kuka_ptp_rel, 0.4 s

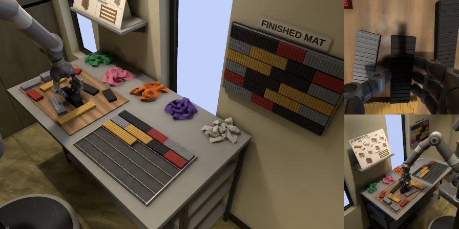R joints -27 33 9 111 -22 37 22, 502 292 67, 8 2 -100, 97 22 9, 39, tips 0 -31 175, 30 31 178, 0 31 178, -30 31 178. Torso joints 730. Base. Camera 292 -976 955, 42 62 -66, 83 -55 1

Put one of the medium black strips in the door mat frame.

PTP_REL {A1 6.37, A2 -5.25, A3 0.74, A4 3.10, A5 0.80, A6 1.24, A7 -7.23}
GRIP(23.7)
